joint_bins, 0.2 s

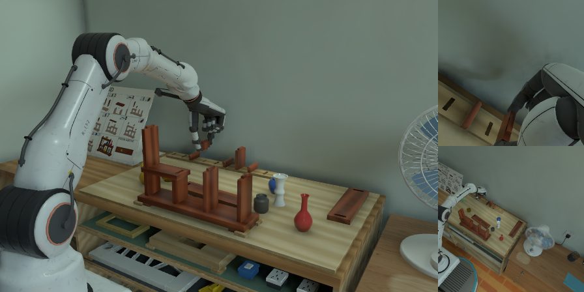R joints -13 35 72 -27 38 15, 838 164 94, 8 -1 -100, 100 -1 8, 30, tips 21 31 177, 22 102 178, 9 64 89, -14 60 80, -31 59 73. Torso joints 405. Base. Camera -297 -606 475, 82 51 -28, 53 -85 0

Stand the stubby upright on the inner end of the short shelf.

133 108 154 133 121 125 29 128 128 128 128 128 128 128 128 128 128 128 128 128 128 128 128 128 128 128
